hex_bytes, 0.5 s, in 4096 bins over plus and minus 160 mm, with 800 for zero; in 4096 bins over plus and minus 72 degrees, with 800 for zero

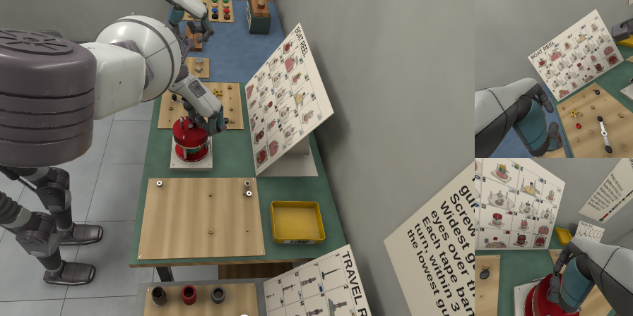R -42 622 592, 0 100 0, 80 0 -59, 0, tips 24 43 132, 27 73 133, 9 54 89. L -102 540 903, 0 100 -1, -100 0 -7, 13, tips 24 -35 134, 26 -81 135, 9 -54 93. Base. Camera 728, 6 78 62, 100 -8 0

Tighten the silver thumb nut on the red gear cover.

8037E080B808807C4BFFF8017EE8197FE8168168018007B8800800800800800800E34800800800800800800800800800800800800
